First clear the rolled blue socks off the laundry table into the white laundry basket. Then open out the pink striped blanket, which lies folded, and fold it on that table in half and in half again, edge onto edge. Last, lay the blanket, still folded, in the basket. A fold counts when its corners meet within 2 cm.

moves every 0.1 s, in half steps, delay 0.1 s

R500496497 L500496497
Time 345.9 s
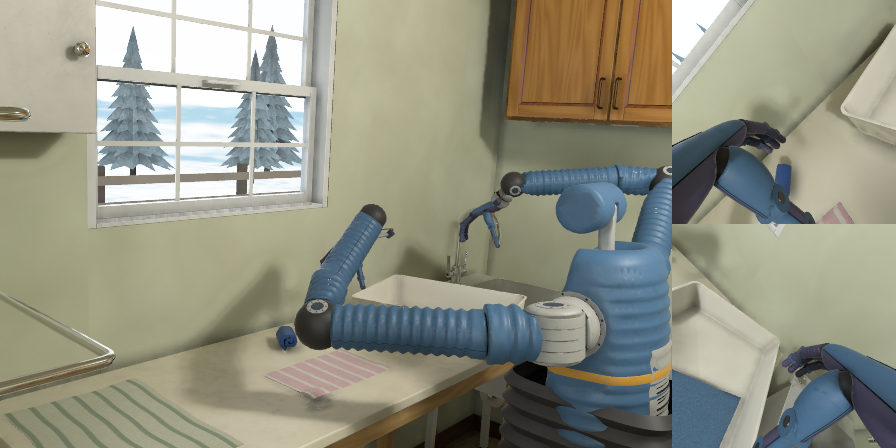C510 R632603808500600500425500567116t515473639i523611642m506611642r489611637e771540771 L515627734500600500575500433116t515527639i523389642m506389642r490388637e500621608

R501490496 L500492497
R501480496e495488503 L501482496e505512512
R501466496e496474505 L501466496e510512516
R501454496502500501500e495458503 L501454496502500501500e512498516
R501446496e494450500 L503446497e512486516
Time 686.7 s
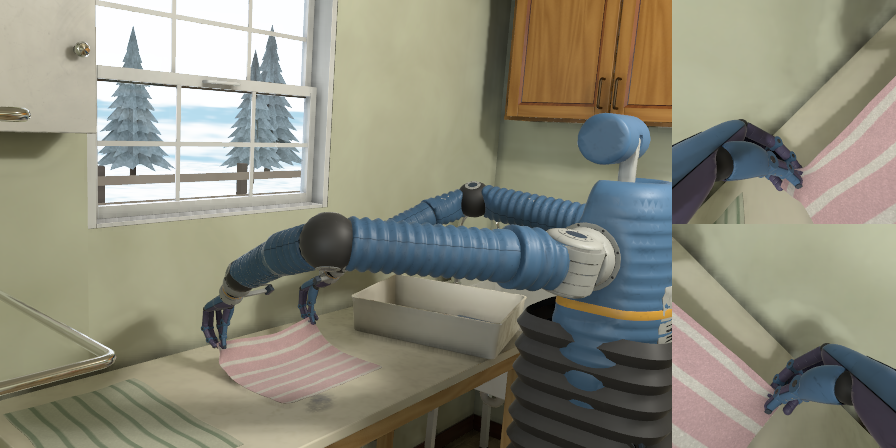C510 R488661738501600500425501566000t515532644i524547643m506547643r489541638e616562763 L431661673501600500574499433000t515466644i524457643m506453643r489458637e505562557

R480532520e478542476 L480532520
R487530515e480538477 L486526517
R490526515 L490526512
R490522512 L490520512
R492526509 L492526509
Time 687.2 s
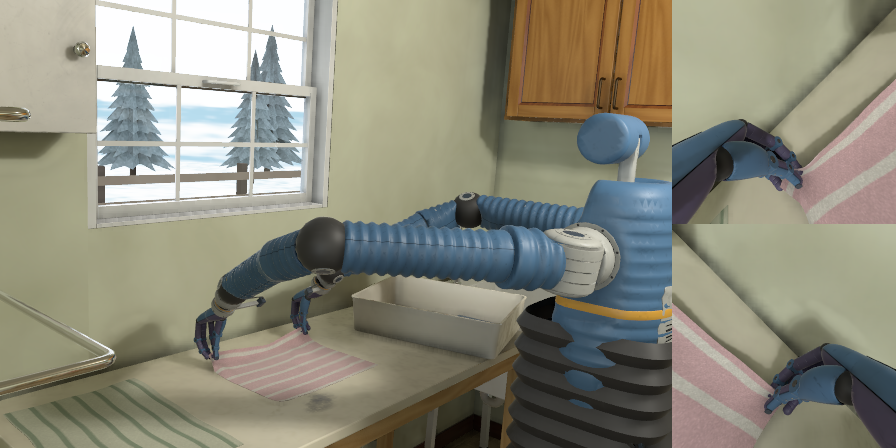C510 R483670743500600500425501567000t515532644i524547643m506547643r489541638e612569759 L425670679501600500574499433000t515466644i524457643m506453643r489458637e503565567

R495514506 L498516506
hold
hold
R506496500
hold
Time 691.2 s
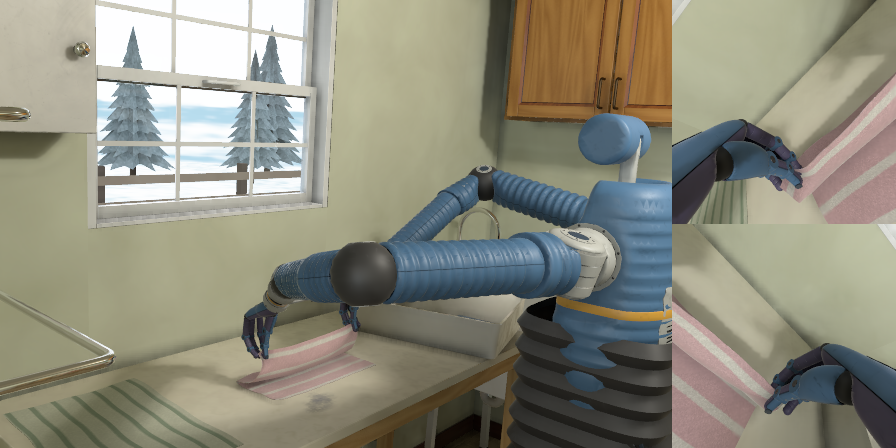C510 R522655710500600500425500567000t515532644i524547643m506547643r489541638e625548769 L464654645500600500575500433000t515466644i524457643m506453643r489458637e521567517

R531540482e496566510 L530538481e504508490
R530542481e496564510 L530540481e507506492
R527540481e492546501 L529540482
R526542483e485530490 L527542481
R520536486e485528487 L522536484
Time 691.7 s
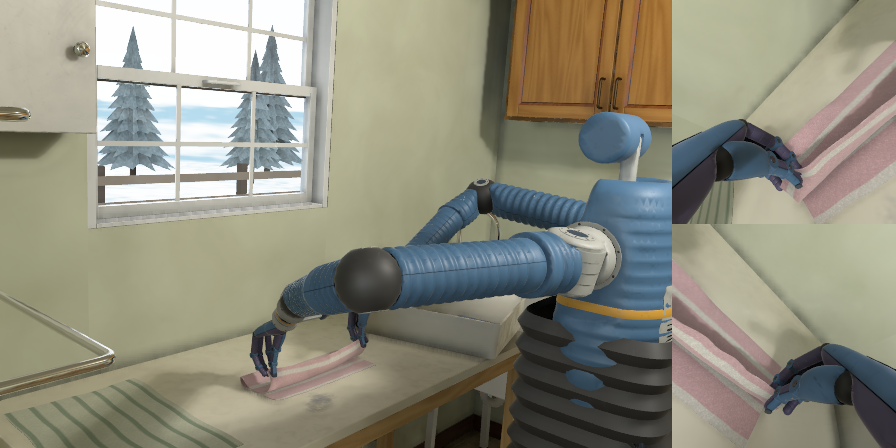C510 R529666705500600500425500566000t515532644i524547643m506547643r489541638e625559772 L470666641500600500574500433000t515466644i524457643m506453643r489458637e523569514

R516534488 L517534486e500514500
R513526491e494538498 L512526492e496498505
R510514495e496536502 L508514497e494490510
R510520498e497538500 L508516497e498504509
L504504498
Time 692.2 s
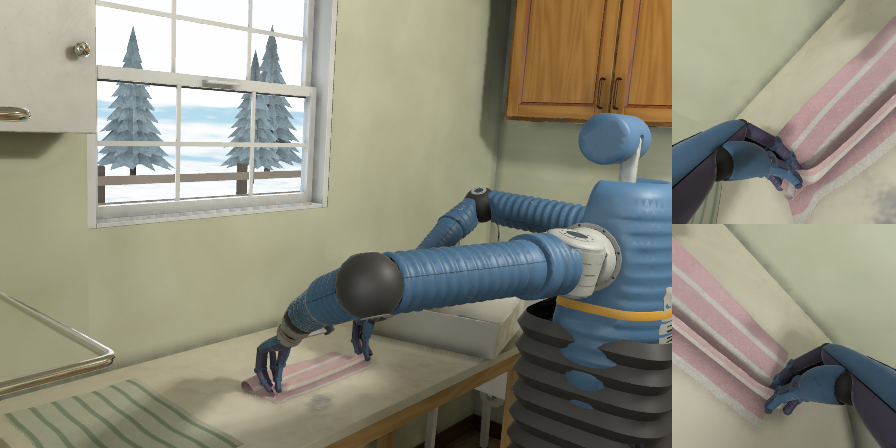C510 R532674703500600500425500566000t515532644i524547643m506547643r489541638e624566772 L474674638501600500575500433000t514466644i524457643m506453643r489458637e523571513

R503496500
hold
hold
hold
hold
R500478503502500501500 L498478499503500505500
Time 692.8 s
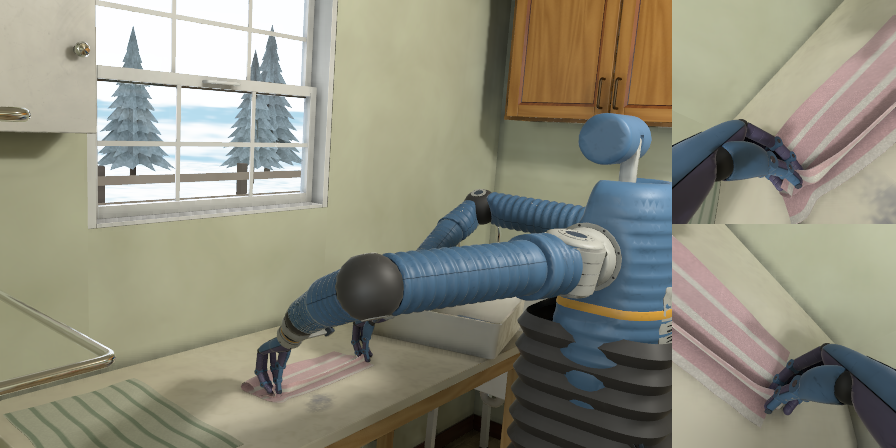C510 R532674703500600500425500567000t515532644i524547643m506547643r489541638e624568772 L473674638501600500575500433000t514466644i524457643m506453643r489458637e523572513

R496458505503500503500 L494458500506500508500
R492444506 L492444503508500509500
R487442509503500503500e498470496 L488440508509500511500
R481440516503500503500e497462492 L483440514509500511500
R475436520502500504500e498464493 L477438520508500509500e500494500
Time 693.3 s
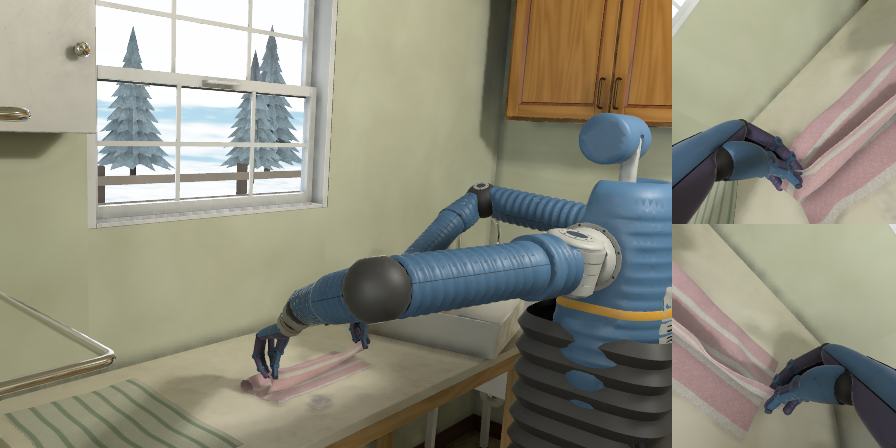C510 R529664704498600502425497567000t515532644i524547643m506547643r489541638e625562772 L470663639493600506574509434000t514466644i524457643m506453643r489458637e526572509

R472440523502500504500 L473438522508500509500e496492505
R468436528503500503500 L468436525509500511500e494486510
R467448529503500503500 L466448527509500511500
R463454531503500503500 L464452530509500511500
R461462533503500505500 L463462531508500509500
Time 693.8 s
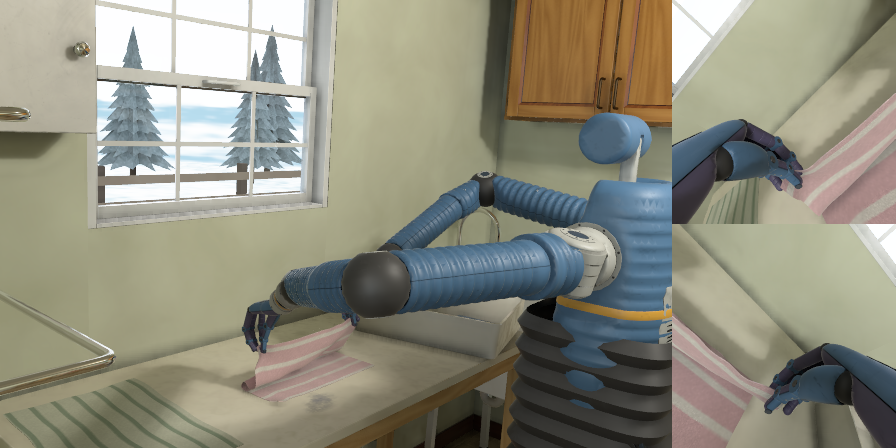C510 R520649711496600504426494566000t515532644i524547643m506547643r489541638e626553772 L461649646485598514573521435000t514466644i524457643m506453643r489458637e526570510

R464472530e489494488 L465474531508500509500
R469484529 L469484529
R476490524502500501500 L476488524
R487494515 L485492514502500501500
R498496506
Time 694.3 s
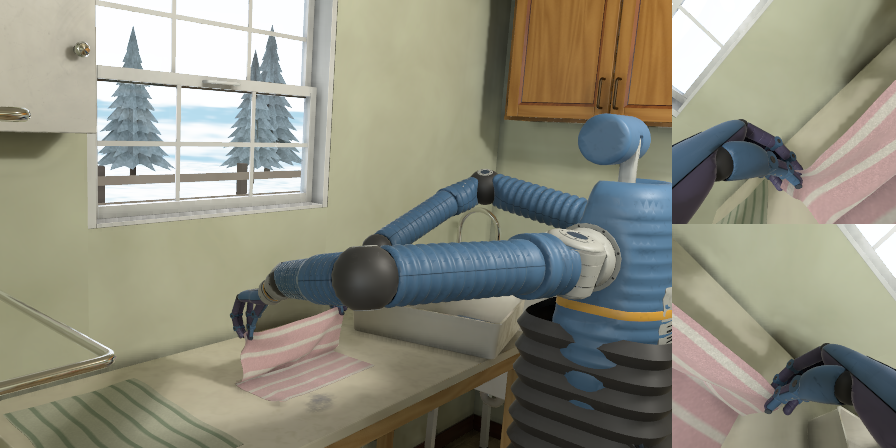C510 R511645719494600506426491566000t515532644i524547643m506547643r489541638e626551772 L452644653480596518572527436000t514466644i524457643m506453643r489458637e522568516

hold
hold
hold
hold
hold
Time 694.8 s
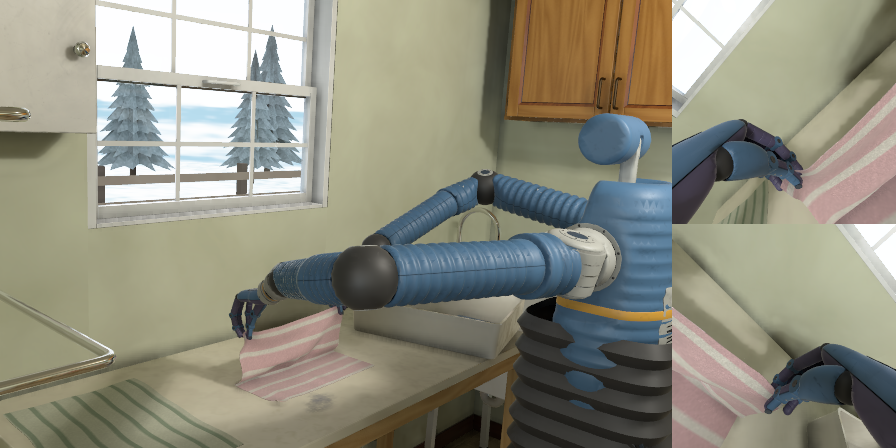C510 R510645719493600506426491566000t515532644i524547643m506547643r489541638e626551771 L452644653480596519572527436000t514466644i524457643m506453643r489458637e521568516

hold
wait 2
R487496512 L487494512e485492527
R468496525 L469496526e475486544
R456502536 L457500537
R456510539 L454508537
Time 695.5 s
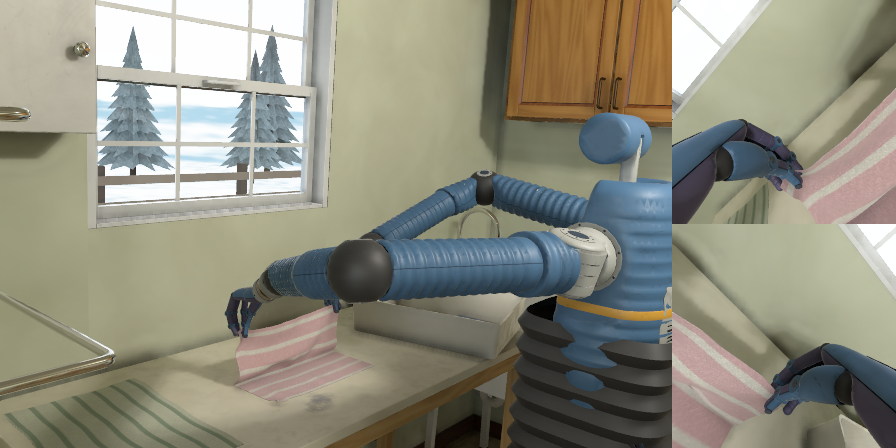C510 R506644722494600506426491566000t515532644i524547643m506547643r489541638e625552771 L447644657480596519572527436000t514466644i524457643m506453643r489458637e519567520

R457512534e475526481 L457512537
R461514530e477522480 L461514533
R469514526e480522483 L469514526
R479514524 L477512520
R488504514 L488502514
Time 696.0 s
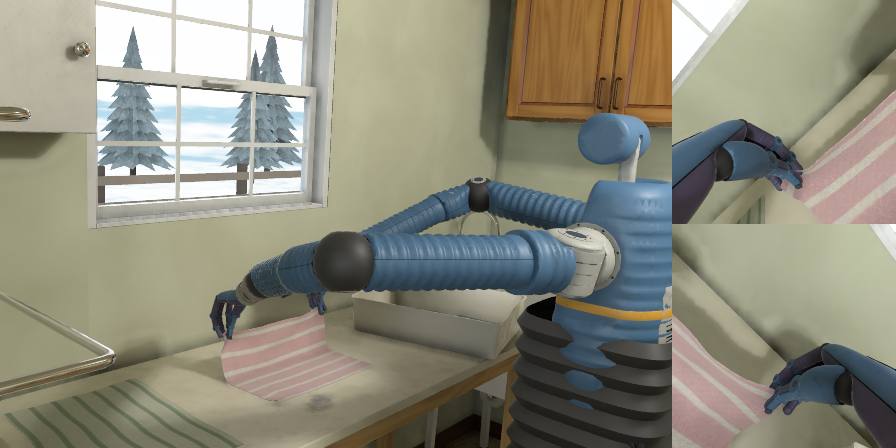C510 R495650731494600506426492566000t515532644i524547643m506547643r489541638e621557768 L436649665480596518572527436000t514466644i524457643m506453643r489458637e513566533

hold
hold
hold
hold
L503496503
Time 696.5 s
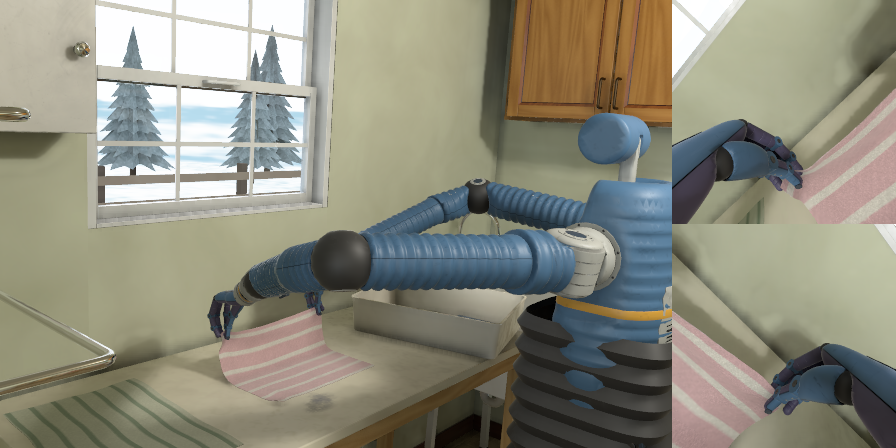C510 R494650732493600506426491566000t515532644i524547643m506547643r489541638e621558768 L435650667480596519572527436000t514466644i524457643m506453643r489458637e512566535

hold
hold
hold
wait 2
R519488487 L519488484
R535482475 L535482472502500501500
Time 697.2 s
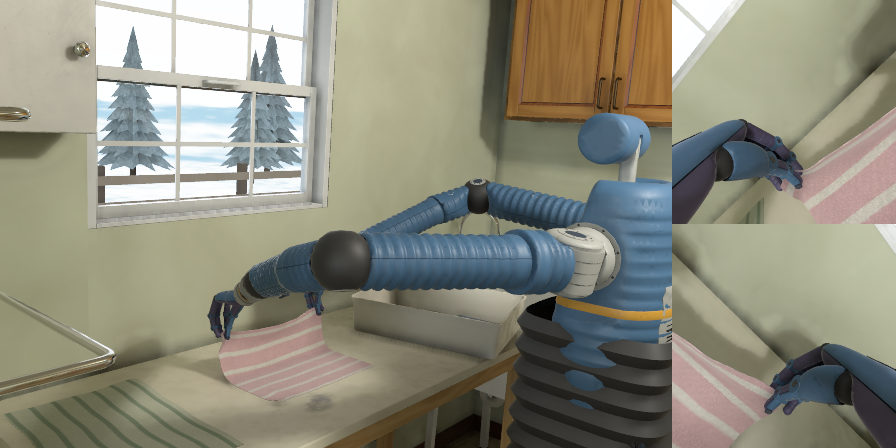C510 R493650732493600506426491566000t515532644i524547643m506547643r489541638e621558768 L435650667480596519572527436000t514466644i524457643m506453643r489458637e512566535

R548478463502500501500e507482504 L547478461503500503500
R554480459e504482501 L552480458
R554490456502500501500e503488500 L555490455502500501500
R552502458502500501500e500498500 L554500456502500501500e528510453
R551512459502500501500e498504499 L551514457502500501500e525512456
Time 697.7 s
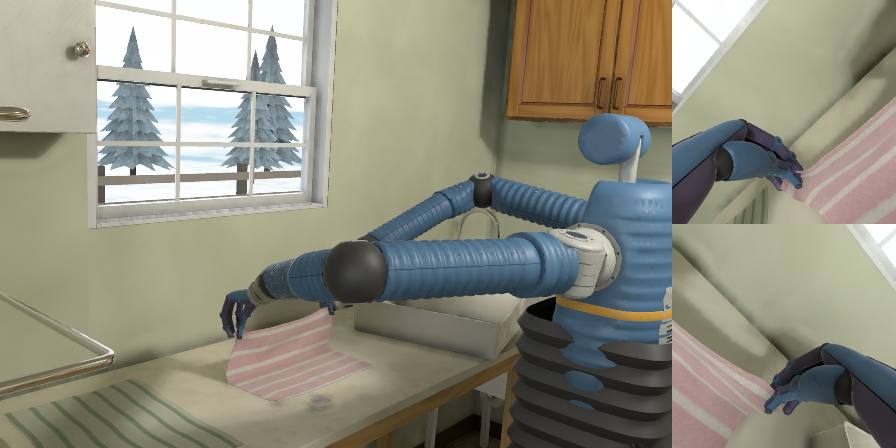C510 R505647723492599507426489566000t515532644i524547643m506547643r489541638e624553770 L446646657478595520571530436000t514466644i524457643m506453643r489458637e519568521

R550518461e496512499 L548518460502500501500e524512460
R548528463502500501500e491518495 L546528463502500501500
R543528466e490518494 L543528466503500503500
R540532469e488522492 L540532469
R536532473e488524492 L535530472502500501500
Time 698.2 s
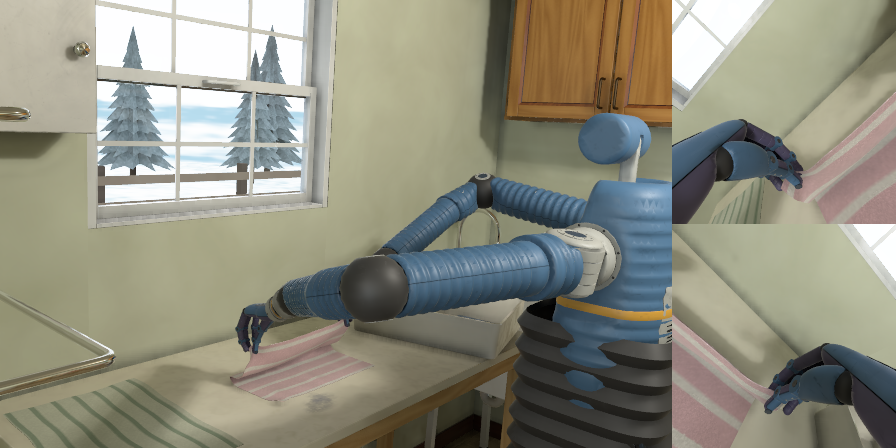C510 R516652714490599508426487566000t515532644i524547643m506547643r489541638e624555771 L457652648477595521571532437000t514466644i524457643m506453643r489458637e526572510

R531530477502500501500e488524492 L531528477502500501500
R528530480e488526492 L530530478502500501500
R527526481e490522494 L524524481
R523522483e488516490 L521522481
R515512489e489512491 L513510491
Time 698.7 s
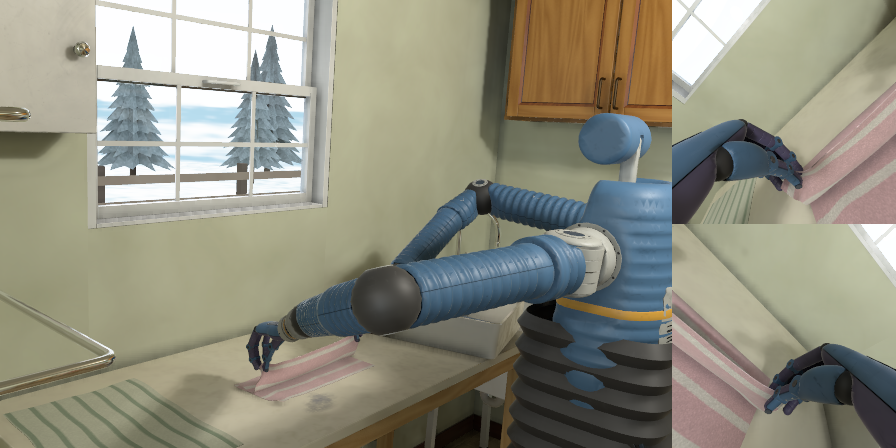C510 R524662707490599509426486566000t515532644i524547643m506547643r489541638e623560771 L465661641475594523570534438000t514466644i524457643m506453643r489458637e530574504

hold
R502492501 L503492503
hold
hold
hold
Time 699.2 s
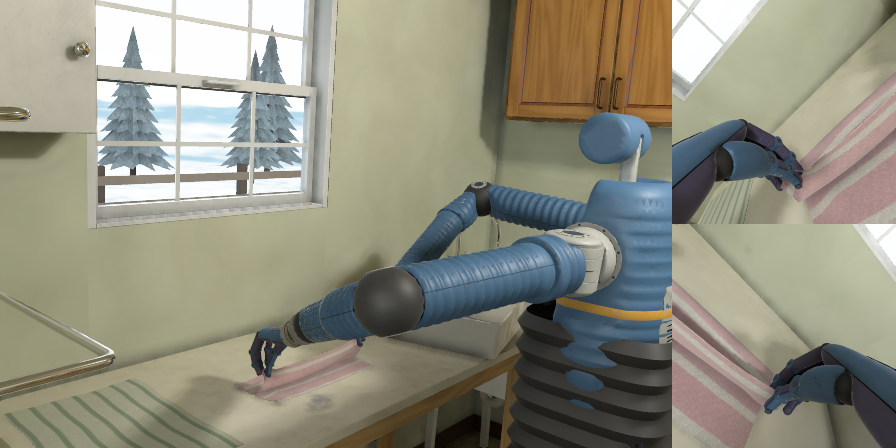C510 R526664705490599509426486566000t515532644i524547643m506547643r489541638e623561770 L467663639475594523570534438000t514466644i524457643m506453643r489458637e531575503

hold
R504498498 L504496498
R512506492 L512506492
R520516486 L520516486
R523520486 L523520483
R520520486 L520518486
R519520487 L517518486
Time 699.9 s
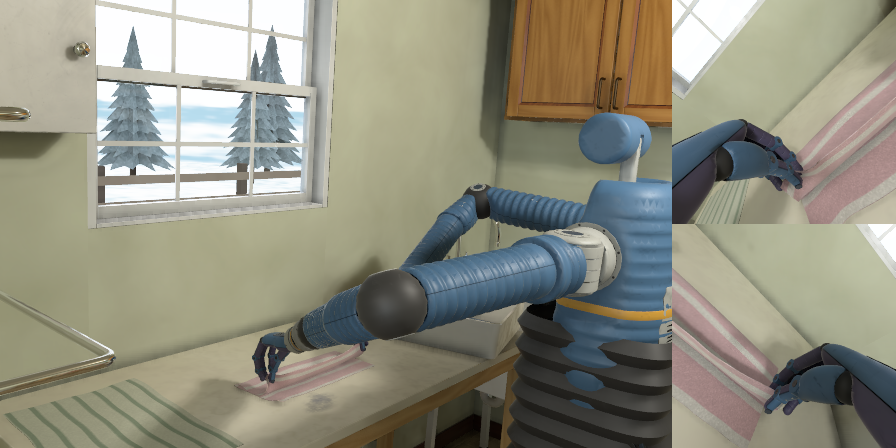C510 R528667703490599509426486566000t515532644i524547643m506547643r489541638e622563770 L470667637475594523570534438000t514466644i524457643m506453643r489458637e532576502

R516518488e497536497 L515518489
R511510494 L511510494
hold
hold
hold
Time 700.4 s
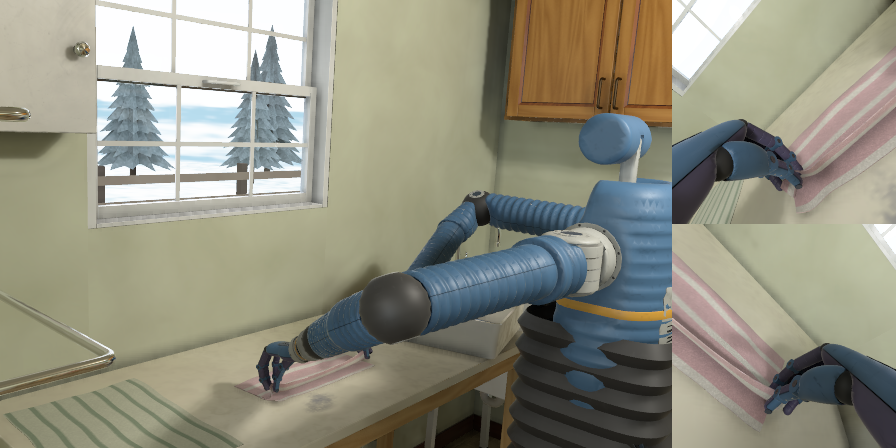C510 R531671701490599509426487566000t515532644i524547643m506547643r489541638e622568770 L472671635475594523570534438000t514466644i524457643m506453643r489458637e533576500

hold
R504498498m500495497r500501500 L504496498m499505497
Rt500505500i499500498m500503499r500508501 Lt501496500i499499499m500497499r500492501
R505496497t500489501i500515500m500517500r500520501 L505496497t501512501i501484500m500483500r500479502
R507496498t500478500i500524500m500523499r500533502 L507494498t501524500i501475500m500477500r500475501
R508496497t500476500i500520500m500517499r500525500 L507494498t501526499i499473499m500483499r500475500
R507494498i499514499m500513499r500512498 L505494497t500516499m500487499r500486498
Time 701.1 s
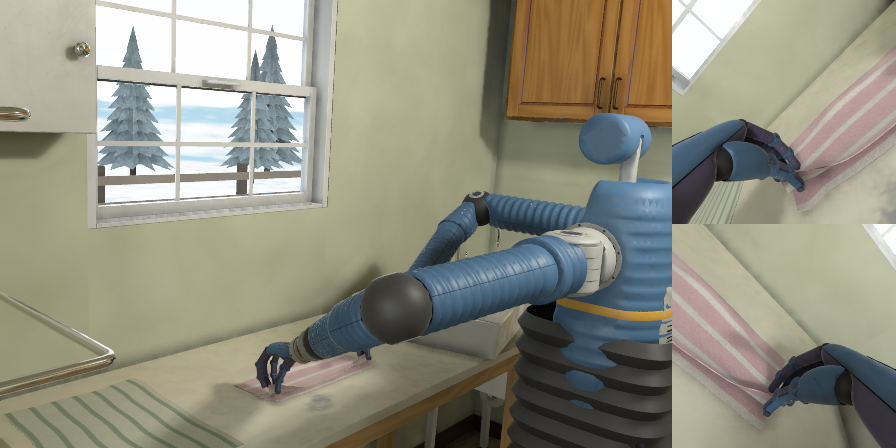C510 R532671700490599509426487566022t515523645i524560643m506561643r489561639e622569770 L473671634475594523570534438020t515476645i525443643m506439643r489440639e534576500

R507484495m500506500r500503498 L508482494i498493499r500492499
R508472494 L509468492t500501500r500498499
R510464495 L507462495
R507462501e500478497 L501462498497500500500
R499460510495500496500e507476504 L495464503491500492500
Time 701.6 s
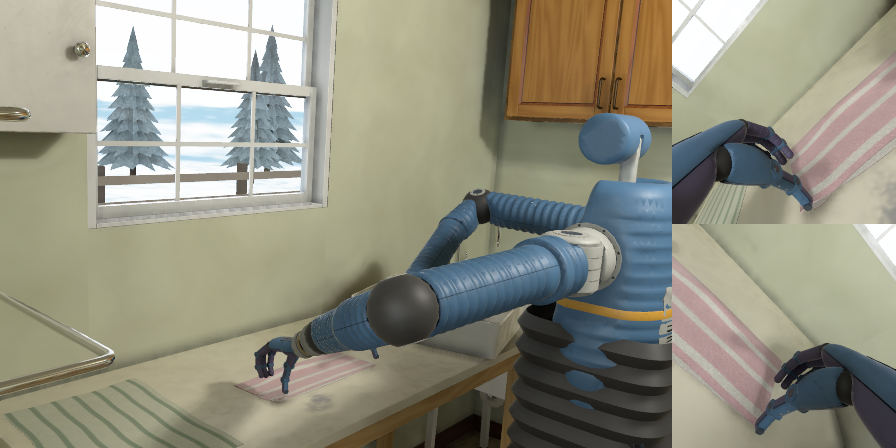C510 R533667699490599509426486566050t515508644i523573642m506574642r489575638e623566771 L474666633475594523570534438050t515491644i523426642m506426642r489426637e536576497

R491458519491500489500e512478510 L486466507485500484500e493498508
R488454529485500484500e521480516 L478462513480500477500e471490530
R486446535485500484500e522476517 L474456517477500475500e462478544
R487446534486500485500e516476512 L471450518477500475500
R492462525489500488500 L477458514477500475500
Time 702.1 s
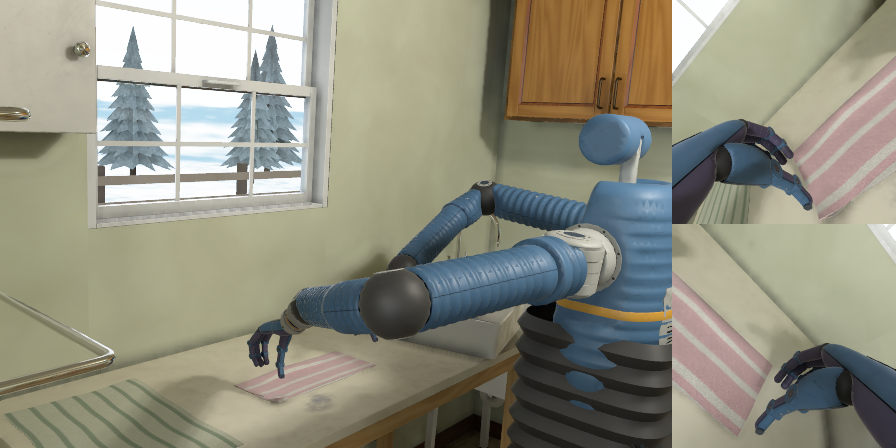C510 R531656704499600500426499567051t515508644i523574642m506574642r489575638e628559775 L470657634489599510574514434050t515491644i523426642m506426642r489426637e532574502

R495478512 L482466511481500479500
R499486504498500499500 L488472508488500487500
L495484503494500495500
hold
hold
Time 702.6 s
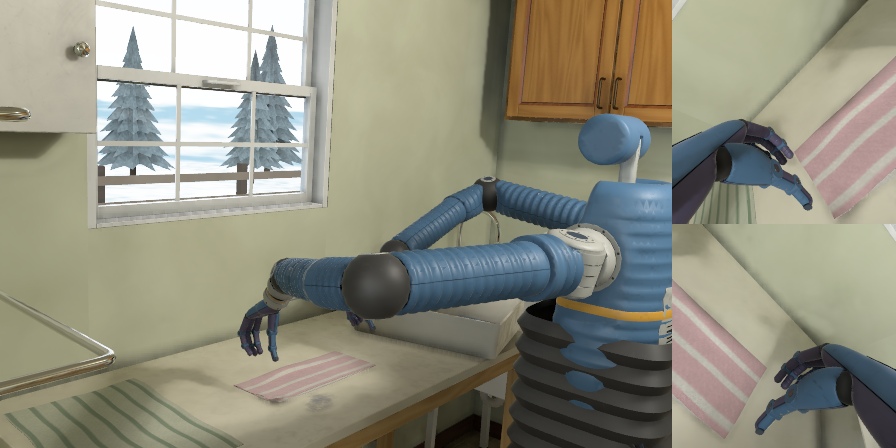C510 R529651707505600495426507567051t515508644i523574642m506574642r489575638e630557776 L466651636505600496575494434050t515491644i523426642m506426642r489426637e526570510

L504494501500500500500
hold
hold
R517502483500494500500 L506498505500506500500t500504499i500496500m500496500r500496500
R531508464502486501500 L509500511500514500500t500507499i500493500m500493500r500493500
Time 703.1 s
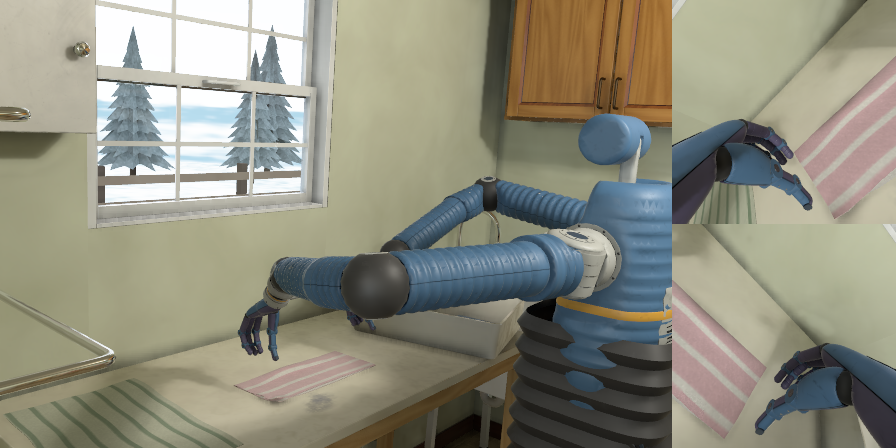C510 R530651707505600495426507567051t515508644i523574642m506574642r489575638e630557777 L466650636505600496574493434050t515491644i523426642m506426642r489426637e526570510

R539512452500482503500e493510496 L516504519500522500500
R543512447500480503500e489504491 L520506523502528501500
R544512446500480503500e488504490 L522504530503534500500
R547520443502478501500e488518492 L523512528503536500500
R543512444502478504500e488512492 L522504532502536501500
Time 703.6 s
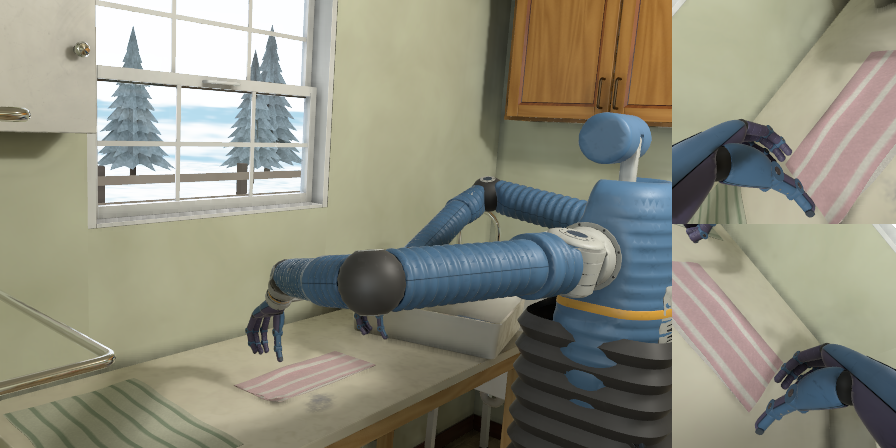C510 R539655695504600497416505554051t515508644i523574642m506574642r489575638e630558776 L470653641504600495559493419064t515498643i523420642m506419642r489419637e524570513

R544514443502478504500e487510491 L525508532502536501500
R546516444500480503500e483512486 L526508531503536500500
R546516444502480501500e484516488 L525510529501536498500
R546512444502478501500e482516484 L523506531501538498500
R543510447500480503500e482510484 L522504532503538500500
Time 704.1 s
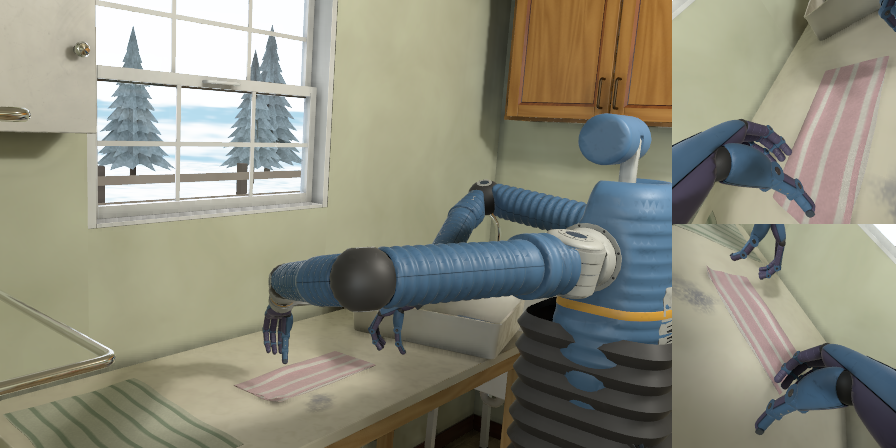C510 R550659680502600499407502537051t515508644i523574642m506574642r489575638e627560774 L475656649503600495529495404064t515498643i523419642m506419642r489419637e520569518

R537512458500484503500 L525510529503536500500
R527504468499488502500 L523506531503536500500
R514502483500492500500 L526508531500536500500
R508500494 L526508531500536500500
R503496500500500500500 L523506531503536500500e479508543
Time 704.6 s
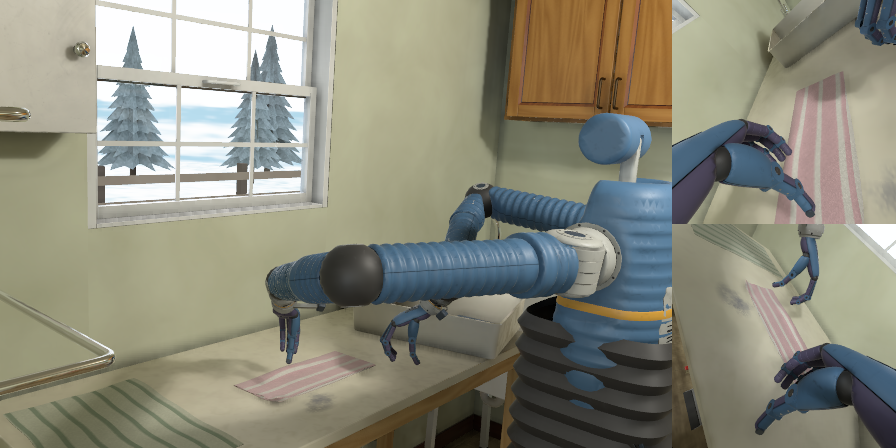C510 R557662670500600500403500524051t515508644i523574642m506574642r489575638e624562772 L481659658501600496495496400064t515498643i523419642m506419642r489419637e516570526

L523508531503538500500e482506540
L523508531503538500500e480508544
L525508529500536500500
L523506531500536500500
L523508531503536500500
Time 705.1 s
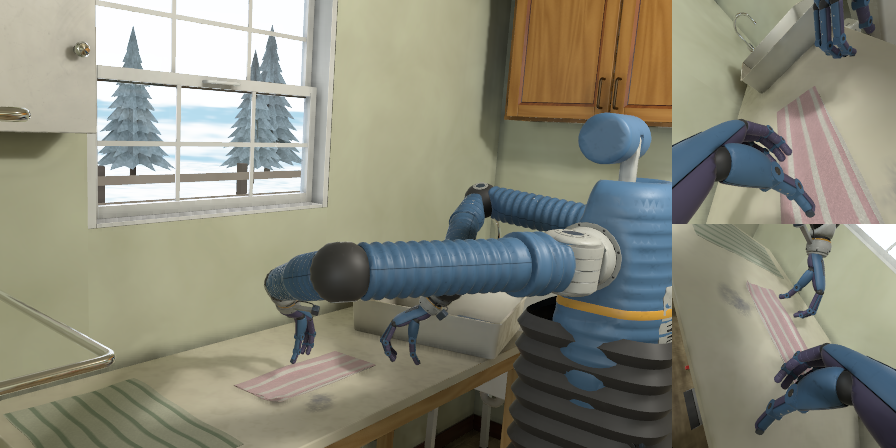C510 R557662670500600500403500524051t515508644i523574642m506574642r489575638e624562772 L486662666500600498462498408064t515498643i523419642m506419642r489419637e511571536

L520506525503536500500
L517506517500532500500
L515514516500524500500
L515526516500514500500e490512533
L509534511e493512523
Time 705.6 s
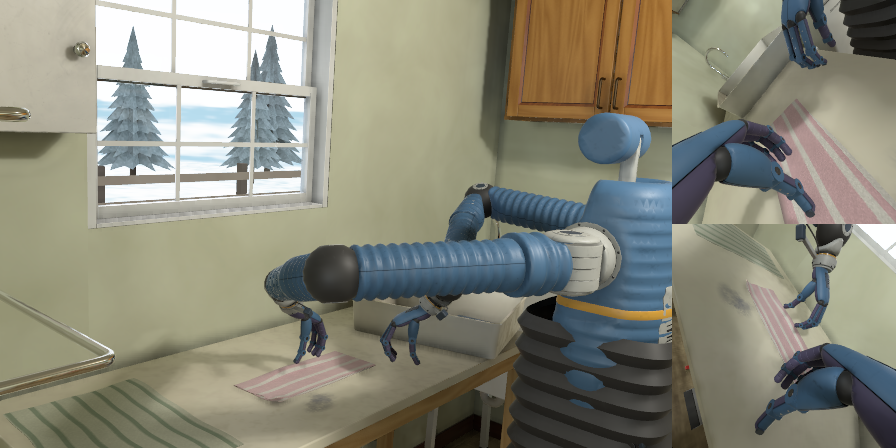C510 R557662670500600500403500524051t515508644i523574642m506574642r489575638e624562772 L490665672500600499436499423064t515498643i523419642m506419642r489419637e508575546

L505534507e496518517
L503522500e497514513
hold
hold
hold
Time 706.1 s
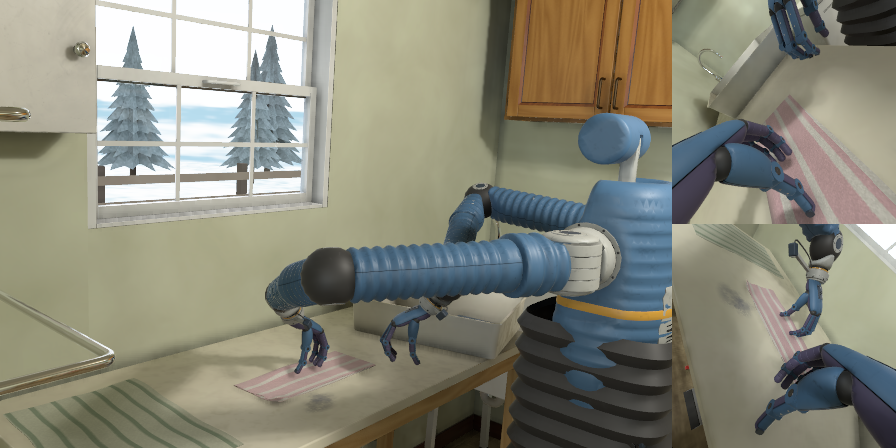C510 R557662670500600500403500524051t515508644i523574642m506574642r489575638e624562772 L491672674500600499435499424064t515498643i523419642m506419642r489419637e507577549

L504496501
L504500501
L503506500
L503512500
L503512500
L503508500
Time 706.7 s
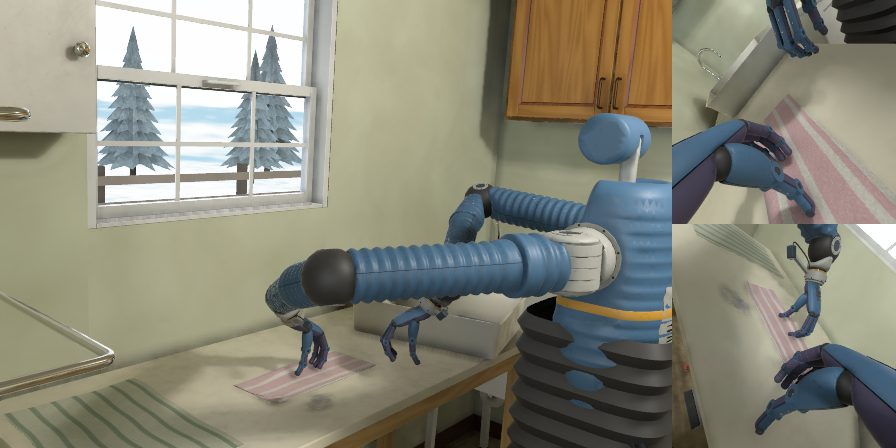C510 R557662670500600500403500524051t515508644i523574642m506574642r489575638e624562772 L491674674500600499435499424064t515498643i523419642m506419642r489419637e507578550

hold
hold
hold
Lt500497500i500502500m500503500r500503500
L502498501499500502500t500495500i500505500m500505500r500505500
L502496501497500503500
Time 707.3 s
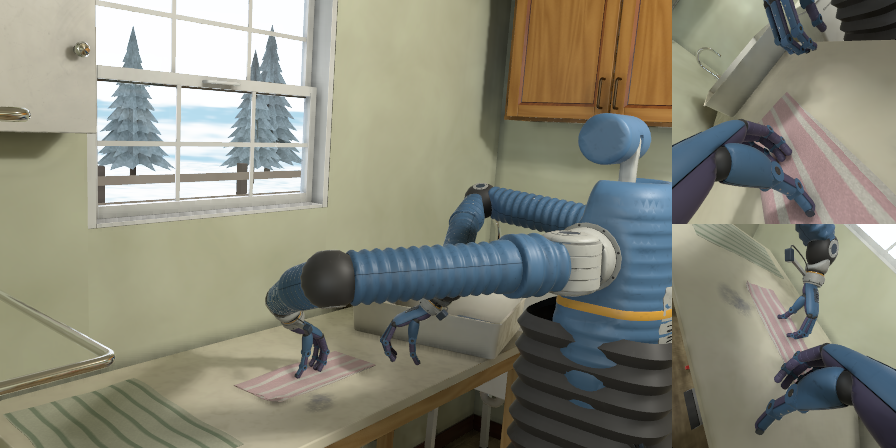C510 R557662670500600500403500524051t515508644i523574642m506574642r489575638e624562772 L491676673499600499435499424062t515497643i523420642m506420642r489420637e507579550

L504496501t500495500i500504500m500505500r500505500
L504496501499500502500t500495500i500504500m500505500r500505500
L503496500499500502500t500495500i500504500m500505500r500505500
L503498500499500502500t499495500i500504500m500505500r500505500
L504496501499500502500t499495500i500504500m500505500r500505500
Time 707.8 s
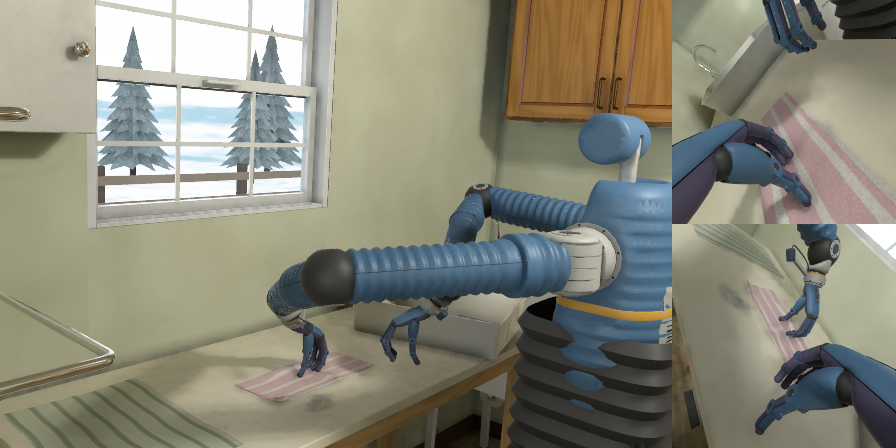C510 R557662670500600500403500524051t515508644i523574642m506574642r489575638e624562772 L491676673498600497435496424045t515487644i523426642m506428642r489428637e506578550

L504496501499500502500t500495500i500504500m500505500r500505500
L503498500499500502500t500495500i500504500m500505500r500505500
L503498500499500502500t500495500i500504500m500505500r500505500
L504498501499500502500t500495500i500504500m500505500r500505500
L504498501497500503500t500495500i500504500m500505500r500505500
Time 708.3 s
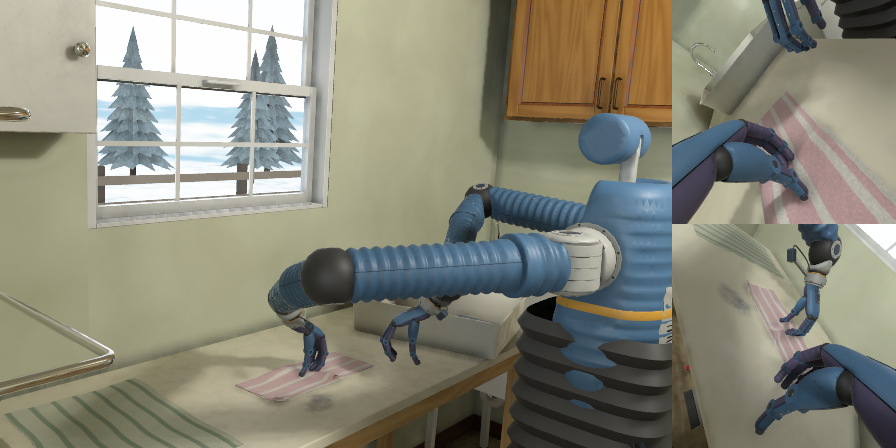C510 R557662670500600500403500524051t515508644i523574642m506574642r489575638e624562772 L491676674497600496435495424032t515480644i523431642m506436642r489436637e506578551

Lt500495500i500505500m500505500r500505500
L503498500497500503500t500495500m500505500r500505500
L503498500497500503500t500495500i500505500m500505500r500505500
L503498500497500503500t500495500i500505500m500505500r500505500
L503498500497500503500t500495500i500505500m500505500r500505500
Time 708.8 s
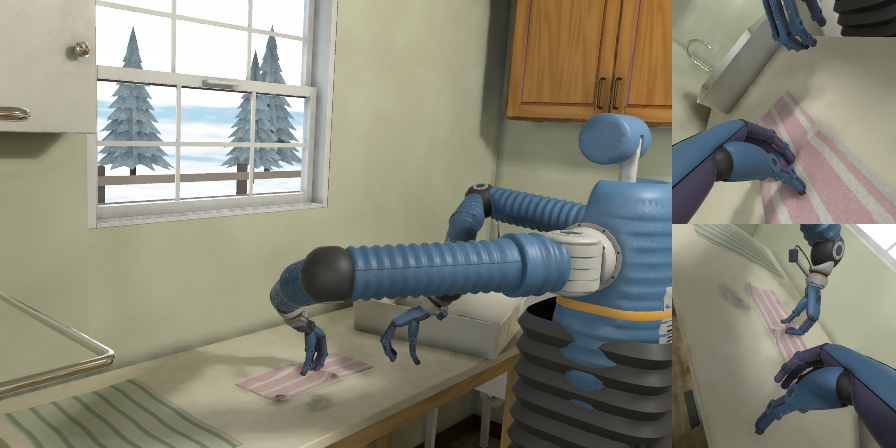C510 R557662670500600500403500524051t515508644i523574642m506574642r489575638e624562772 L491675674495600494435492424020t515474644i523436642m506444642r489444637e506577552

Li500505500m500505500r500505500
L503500500t500496500i500506500m500505500r500505500
Lt500496500i500506500m500505500r500505500
Li500506500m500506500r500505500
Lt500496500i499506500m500506500r500505500
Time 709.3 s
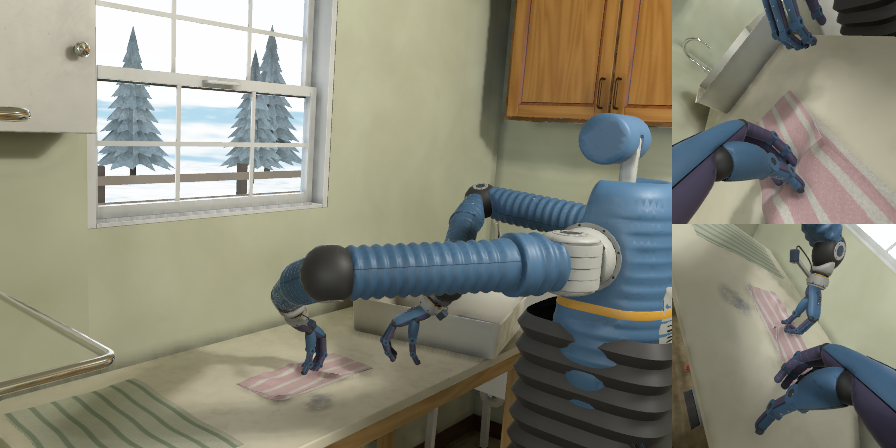C510 R557662670500600500403500524051t515508644i523574642m506574642r489575638e624562772 L492675674494600493435491424010t514471644i524442643m506450642r489452637e506576552

Lt501496499i499507499m500506499r500505500
Li500507499m500506499r500504500
Lt501495499i500506499
Lt500499500i500505500
Li499506500m500502499
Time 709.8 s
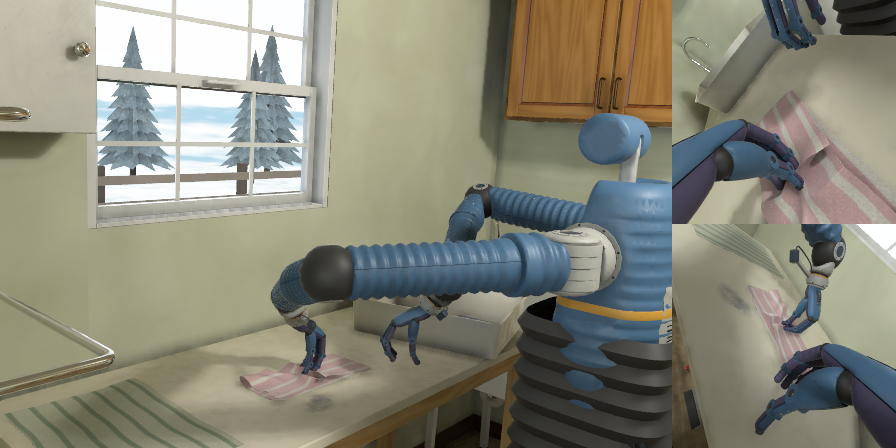C510 R557662670500600500403500524051t515508644i523574642m506574642r489575638e624562772 L491676674494600493435491424001t515469644i524450642m506455643r489458638e506577552

Li500506500
Lt500499500i500507499
Lt500495500i499503498m499504498
Lt501487499i498506496m499506497
Lt501479498i497509495m499507496
Lt502478498i497510495m500508496
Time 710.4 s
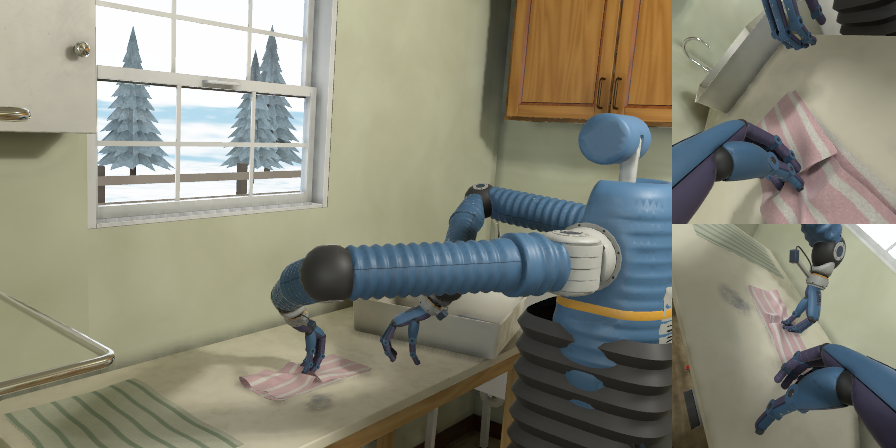C510 R557662670500600500403500524051t515508644i523574642m506574642r489575638e624562772 L491676674494600493435491424000t515469644i524454642m506455643r489458637e506577552

hold
hold
L503482500501500498500
L501464498504500495500t501479498e502494491
L501452498508500494500e503492487
